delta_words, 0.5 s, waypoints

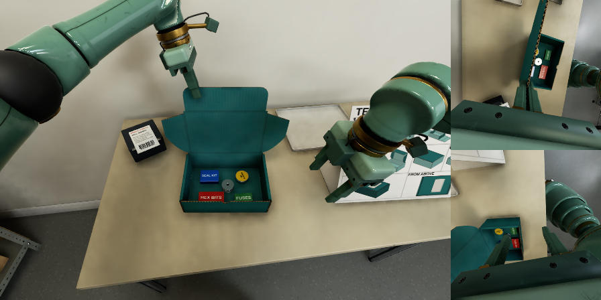R 205 372 228, -21 98 0, 17 4 -98, 66. L -74 315 456, 26 96 -13, 0 -14 -99, 3. Base. Head 0 50. Camera 609, 0 77 64, 100 0 0

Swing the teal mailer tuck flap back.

R right 0 L right 1 down 1 away 1 close 2 B500500500
